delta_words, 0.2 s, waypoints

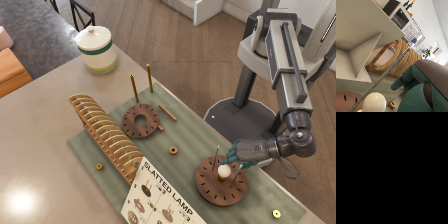R 184 810 347, -42 91 3, -91 -42 4, 34, tips 15 11 122, 15 84 123, 6 36 87, -9 31 78, -18 32 70. Base. Camera 1889, -4 81 58, 100 5 0

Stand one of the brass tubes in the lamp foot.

R right 24 up 16 away 18 ccw 2 open 1t500500500i500500500m500500499r500500499l500500501 B500500500
